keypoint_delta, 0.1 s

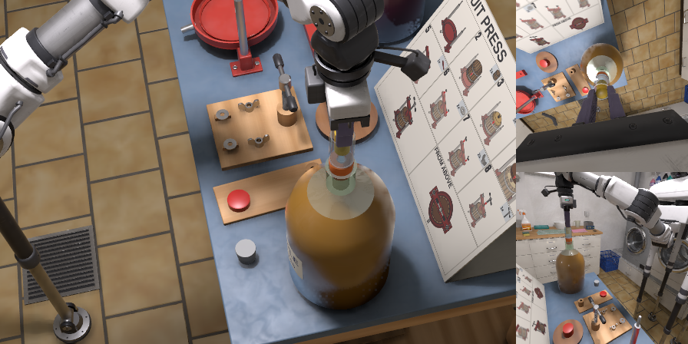R 49 895 664, 0 100 0, 9 0 -100, 20. Camera 1280, -6 83 56, 100 7 0

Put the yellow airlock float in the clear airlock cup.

R500500500499501514501501486
